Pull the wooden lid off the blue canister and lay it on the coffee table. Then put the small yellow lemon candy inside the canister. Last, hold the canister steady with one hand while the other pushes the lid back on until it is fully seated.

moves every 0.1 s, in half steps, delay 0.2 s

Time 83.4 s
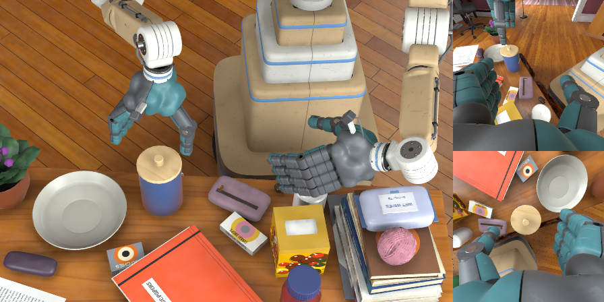C553 R463828508491599490408496538127t500422680i543575684m514575684r486575684l457575684e439793586 L546823495421544543548501588140t500584681i543418684m514418684r486418684l457418684e612781548

done
